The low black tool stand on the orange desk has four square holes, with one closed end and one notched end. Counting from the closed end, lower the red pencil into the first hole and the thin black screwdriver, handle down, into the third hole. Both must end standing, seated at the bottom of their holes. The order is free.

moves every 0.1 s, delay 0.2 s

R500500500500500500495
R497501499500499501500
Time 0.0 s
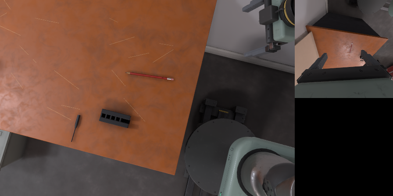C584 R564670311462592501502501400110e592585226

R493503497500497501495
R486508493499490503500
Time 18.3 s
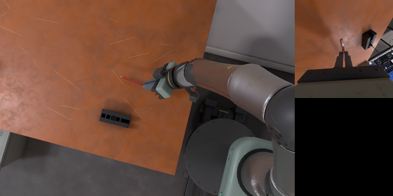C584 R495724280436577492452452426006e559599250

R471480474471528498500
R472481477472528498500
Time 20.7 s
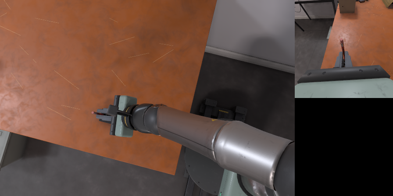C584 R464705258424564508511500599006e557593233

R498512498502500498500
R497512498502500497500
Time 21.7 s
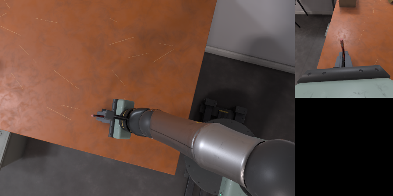C584 R462714257426567510511496599006e549597233

hold
hold
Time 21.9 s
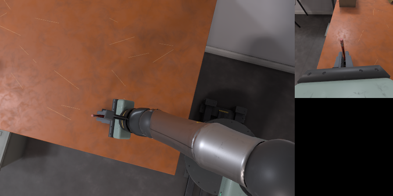C584 R462714257427567510511496599024e549597233

R503497500
R507493499
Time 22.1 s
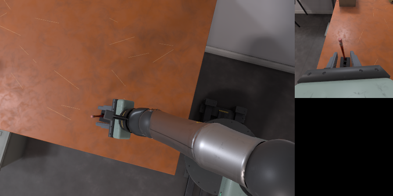C584 R462714257427567510511496599040e549597233

R515485498501501499500
R525474497503502497500
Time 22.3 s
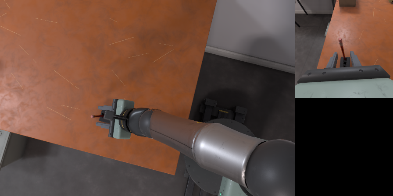C584 R463713257427567510511496599040e551596232

R531465496505503495500
R531463497506504494500
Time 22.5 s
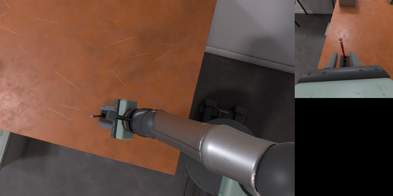C584 R465710257427568511511496599040e554594231

R525469498505503494500
R517478499503502496500
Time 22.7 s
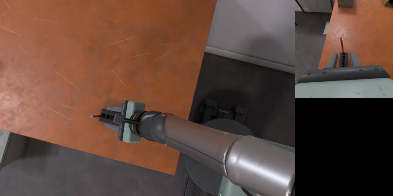C584 R474700256431570517514490599040e570587222

R509488501502502498500
hold
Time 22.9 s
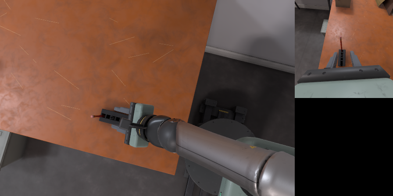C584 R478695256433572520515487598040e574586220

R501500500500500499500
R500500500
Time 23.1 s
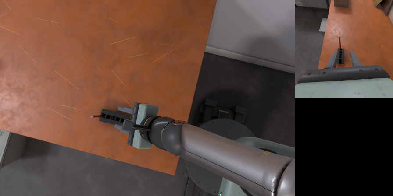C584 R481692256435573522516485597040e578585218

hold
hold
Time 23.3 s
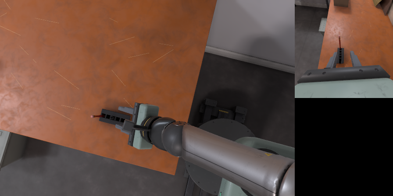C584 R481692256435573522516485597040e578585218

hold
hold
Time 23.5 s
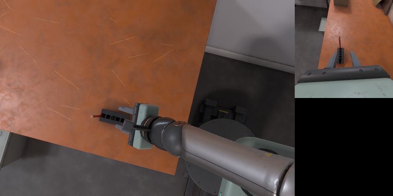C584 R481692256435573522516485597040e578585218

hold
hold
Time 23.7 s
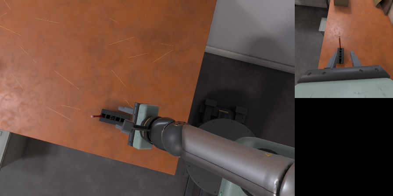C584 R481692256435573522516485597040e578585218

hold
hold
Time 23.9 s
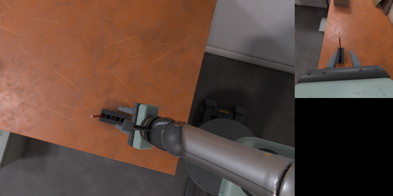C584 R481692256435573522516485597040e578585218

hold
hold
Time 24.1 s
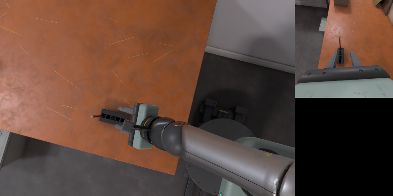C584 R481692256435573522516485597040e578585218

done
